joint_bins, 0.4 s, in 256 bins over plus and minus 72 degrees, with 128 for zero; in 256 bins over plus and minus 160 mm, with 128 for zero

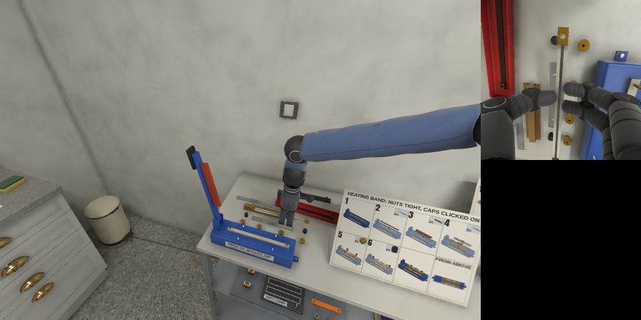R joints 102 25 -118 104 -66 -2 -3, 767 -88 93, 12 -2 -99, -98 18 -12, 7, tips 0 -17 158, 15 12 160, -15 12 160. Torso joints 730. Camera 146 9 767, 83 14 -54, 16 -99 0

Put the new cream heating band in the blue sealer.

127 120 132 143 124 123 150 0 128 128 128 128 128 128 128 128 128 128
